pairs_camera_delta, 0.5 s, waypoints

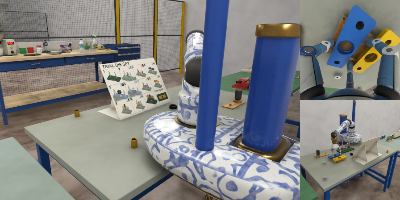R 330 -24 1427, -7 94 35, -72 -29 63, 89, tips 0 -53 146, 45 26 147, -46 26 146. Base. Camera 442, 1 -95 -30

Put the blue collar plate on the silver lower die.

position x=+0 y=+10 z=+3 rotation rx=-1.1 ry=+0.4 rz=-1.3 grip=-31 thumb thumb_x=+0 thumb_y=+9 thumb_z=+0 index index_x=-13 index_y=-8 index_z=+0 middle middle_x=+12 middle_y=-7 middle_z=+0 | base forward=+0 left=+0 turn_left=+0.0
